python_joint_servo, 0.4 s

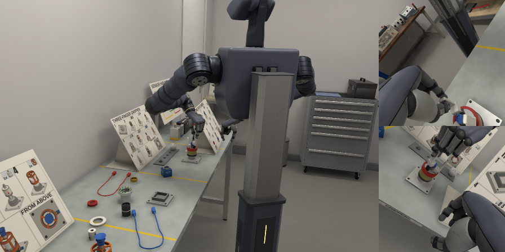R joints 65 44 -103 112 -137 36 -152, 432 -66 125, 1 0 -100, 53 85 0, 16, tips 15 25 124, 15 69 126, 7 43 74, -10 40 66, -21 39 60. L joints 50 28 -62 79 94 -100 -103, 439 120 151, -6 -2 -100, 85 52 -6, 0, tips 15 -38 124, 16 -55 126, 6 -45 63, -10 -43 56, -22 -42 51. Torso joints 890. Base. Camera -1066 547 632, 93 -24 -26, -24 -97 2
right.servo_j([1.141, 0.762, -1.790, 1.953, -2.395, 0.629, -2.644])
right.gripper.move(0.016)
right.move_thumb(0.015, 0.025, 0.124)
right.move_index(0.015, 0.069, 0.126)
right.move_middle(0.007, 0.043, 0.074)
right.move_ring(-0.010, 0.040, 0.066)
right.move_little(-0.021, 0.039, 0.060)
left.servo_j([0.872, 0.483, -1.076, 1.374, 1.636, -1.751, -1.790])
left.gripper.move(0.000)
left.move_thumb(0.015, -0.038, 0.124)
left.move_index(0.016, -0.055, 0.126)
left.move_middle(0.006, -0.045, 0.063)
left.move_ring(-0.010, -0.043, 0.056)
left.move_little(-0.022, -0.042, 0.051)
torso.move(0.890)
base.move(0.000, 0.000, 0.000)

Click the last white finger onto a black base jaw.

right.move_thumb(0.015, 0.025, 0.125)
right.move_index(0.015, 0.068, 0.125)
right.move_middle(0.007, 0.044, 0.074)
right.move_little(-0.021, 0.039, 0.059)
left.servo_j([0.859, 0.474, -1.083, 1.347, 1.619, -1.735, -1.817])
left.move_thumb(0.018, -0.051, 0.120)
left.move_index(0.018, -0.041, 0.121)
